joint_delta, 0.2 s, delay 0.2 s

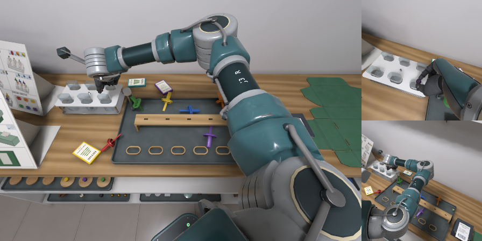R joints 93 29 -105 85 -125 60 -63, 695 -51 1019, 19 40 -90, 79 -61 -10, 3, tips 16 33 124, 16 59 126, 7 44 67, -10 42 59, -22 40 54. Torso joints 762. Base. Head -34 54. Camera 115 -44 1473, 48 -33 -82, -57 -82 0

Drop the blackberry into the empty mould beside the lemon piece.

R481490496483482484509497t501505499i501494499m500500501r500500500l500500501 B500500500
